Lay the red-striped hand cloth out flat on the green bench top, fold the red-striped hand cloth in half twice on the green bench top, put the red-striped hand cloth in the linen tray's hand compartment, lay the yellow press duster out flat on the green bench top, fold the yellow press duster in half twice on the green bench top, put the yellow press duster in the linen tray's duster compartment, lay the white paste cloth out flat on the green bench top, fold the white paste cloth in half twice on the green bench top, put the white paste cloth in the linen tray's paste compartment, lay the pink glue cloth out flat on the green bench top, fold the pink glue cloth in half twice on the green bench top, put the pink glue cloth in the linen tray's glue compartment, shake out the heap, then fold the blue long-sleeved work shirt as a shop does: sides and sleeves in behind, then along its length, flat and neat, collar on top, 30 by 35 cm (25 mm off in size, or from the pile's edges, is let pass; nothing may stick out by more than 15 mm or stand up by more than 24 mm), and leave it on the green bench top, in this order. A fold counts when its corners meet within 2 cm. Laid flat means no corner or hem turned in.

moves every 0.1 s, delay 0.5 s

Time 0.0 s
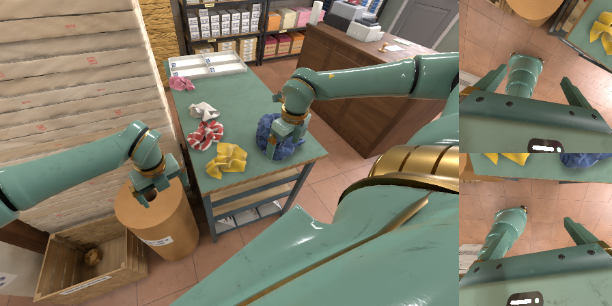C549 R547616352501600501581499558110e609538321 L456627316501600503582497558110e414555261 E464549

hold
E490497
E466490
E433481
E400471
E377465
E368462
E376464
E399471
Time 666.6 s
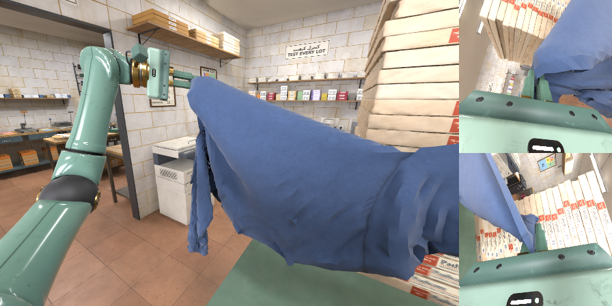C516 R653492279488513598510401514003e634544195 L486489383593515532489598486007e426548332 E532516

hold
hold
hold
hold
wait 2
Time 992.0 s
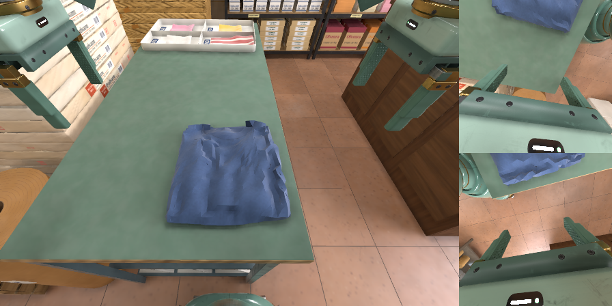C552 R566551315500600501501499600109e623520277 L441551318501600498499498400109e385519276 E500552

R478523539503500502500 L530523538504500498500
R478523538504500502485 L532523537504500498485
R478521536505500502500 L532522536504500498500
R477521536505500503484 L531521537505500498484
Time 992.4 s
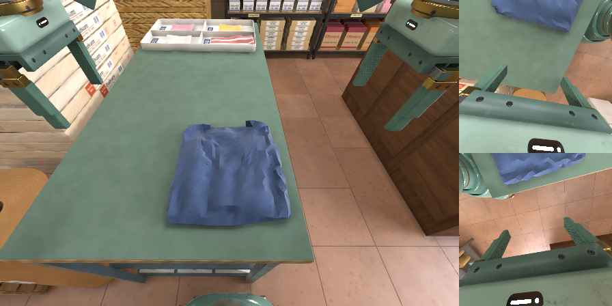C552 R565551316500600502501499600109e623520277 L442552318501600498499498400106e386519276 E500552

R476521538505499503500 L530521538505500497500
R477520539505499502484 L529521538505501497484
R478520538505500502500 L529521538505501498500
R478520537505500503485 L529521538505500498485
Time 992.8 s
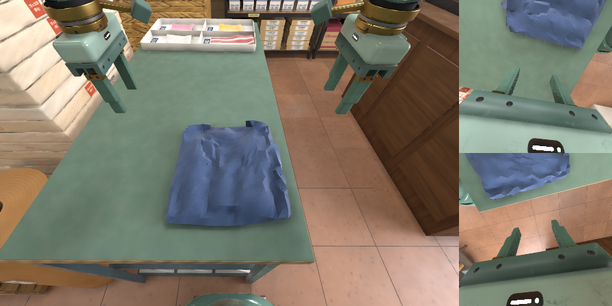C552 R556561331497600506501494600063e615526286 L454561333504600502498502400063e395525287 E500552

R477521537505500503500 L530520539505500497500
R476521538505500502484 L530520539505500497484
R477522539505500502500 L530520538506500498500
R480522537505500502500 L529521535505500498500
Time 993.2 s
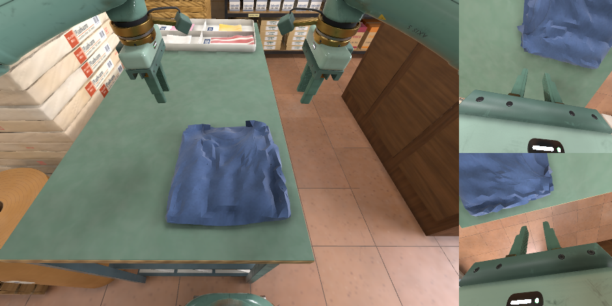C552 R546571349494599512500488599031e601536297 L468571352507599508498508400031e412535299 E500552

R487523526 L519523525504500499500
R494525515 L507526515
R498526509 L500526509
R499526508 L499527507
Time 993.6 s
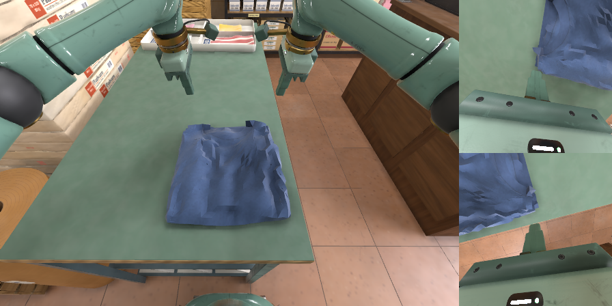C552 R537579363491598516501484599000e591542302 L479579366510599512498512401000e424540303 E500552

R500526508 L499527508
R500526508 L499526508
R500525505 L500524504
R500522502 L500522501
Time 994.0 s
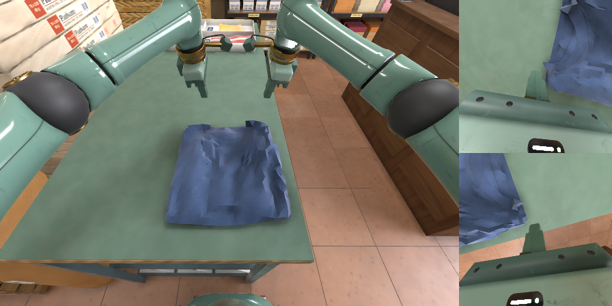C552 R533591374490598519501481598000e578548304 L486591376511598516498516401000e439546305 E500552

R501521499501500500500 L501522499
R500521498 L502521499
R501521499 L502521499
R500519499 L501520499
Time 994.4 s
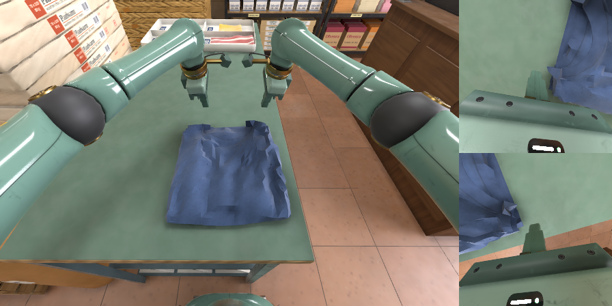C552 R533601377489598519501481598000e574552304 L485601379511598516498516401000e442550305 E500552

R500511498 L500513499
R500503499
hold
hold
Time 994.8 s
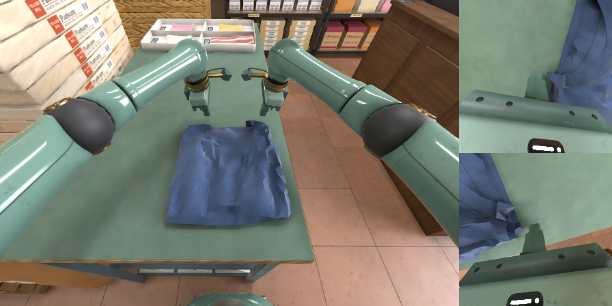C552 R533611377489597520501480598000e573558303 L486612379511598516498516401000e444556304 E500552

hold
hold
R501499497 L500499497
R501500495 L500500495
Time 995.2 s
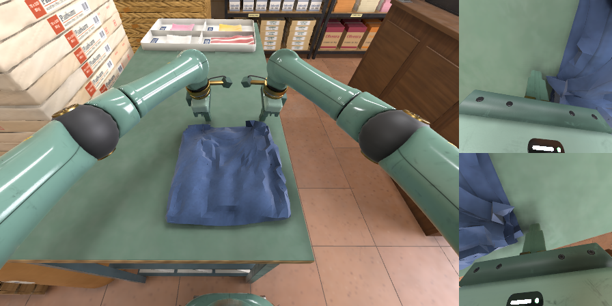C552 R533615377490597520501480598000e573559303 L486615379511598516498517401000e445557304 E500552

R502501495 L500500495
R502501495 L501500495
R501500494 L501500494
R500500493 L500500493
R500499493 L499499493
R500499494 L500499493
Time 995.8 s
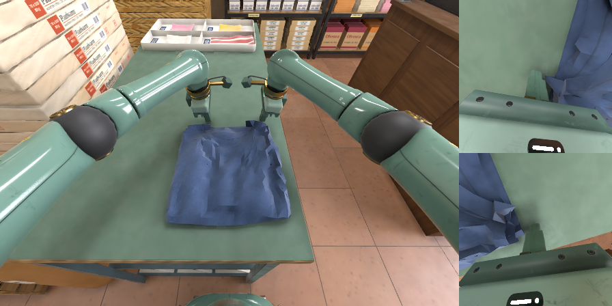C552 R533615375489597520501480598000e575560302 L486615378511598516498517401000e443558303 E500552

R500499494 L500499493
R500500493 L500499493
R500499493 L500499494
R500499493 L500500494
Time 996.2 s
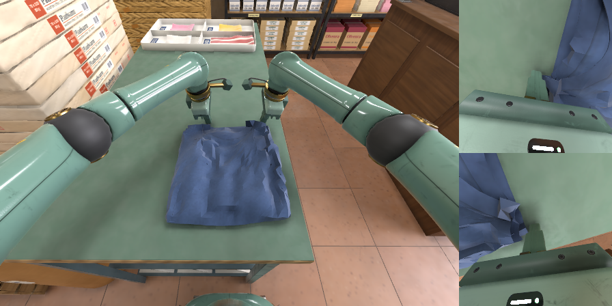C552 R534615374490597520501480598000e577561302 L486615376511598516498517401000e441559303 E500552

R500499493 L499500493
R500500493 L500499493
R500500493 L501499493
R500499493 L500499494
